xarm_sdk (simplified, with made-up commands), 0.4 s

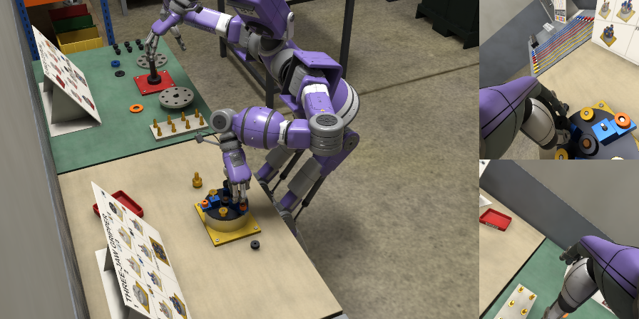R 422 -156 331, 0 0 -100, 100 0 0, 96, tips 15 -12 123, 21 106 124, 4 106 125, -13 107 122. L 428 391 124, 0 0 -100, -5 -100 0, 22, tips 15 -27 124, 24 -64 126, 6 -64 125, -10 -42 56. Base. Camera 888 1447 1211, -32 -70 -64, -90 43 -2
right.set_servo_cartesian([421.8, -155.9, 331.1, -179.9, 0.0, 90.0])
right.set_gripper_position(850)
right.move_thumb(14.9, -11.9, 123.1)
right.move_index(21.1, 105.6, 124.2)
right.move_middle(3.9, 106.2, 125.3)
right.move_ring(-12.6, 106.7, 121.6)
left.set_servo_cartesian([427.7, 391.1, 124.5, -179.9, -0.2, -2.6])
left.set_gripper_position(191)
left.move_thumb(15.2, -27.5, 124.2)
left.move_index(24.3, -64.4, 125.6)
left.move_middle(6.2, -63.7, 125.1)
left.move_ring(-9.9, -42.5, 55.8)
base.move(0.0, 0.0, 0.0)

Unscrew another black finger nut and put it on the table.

right.set_servo_cartesian([421.9, -155.8, 331.1, -179.9, 0.1, 90.0])
left.set_servo_cartesian([427.8, 391.5, 125.5, -180.0, -0.1, -48.3])
left.set_gripper_position(283)
left.move_thumb(15.2, -22.6, 124.2)
left.move_index(24.1, -70.0, 125.5)
left.move_middle(6.2, -71.1, 125.2)
left.move_ring(-9.9, -41.5, 59.3)
base.move(-0.1, 0.1, 0.0)
